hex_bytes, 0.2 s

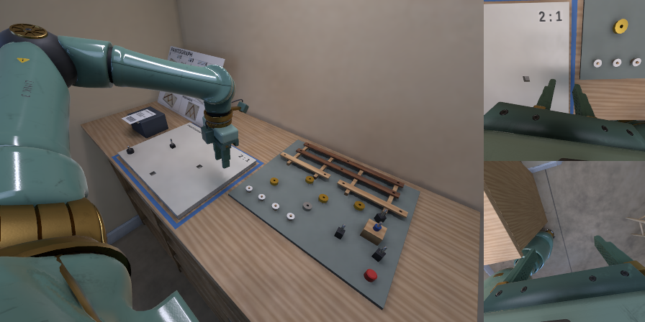R 536 211 -201, 0 100 0, 73 0 -69, 110. L -57 360 446, 0 100 1, 53 1 -85, 34. Base. Camera 1310, 0 63 77, 100 0 0

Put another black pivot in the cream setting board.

8008008008008008000008689698018007E262FB12800800800
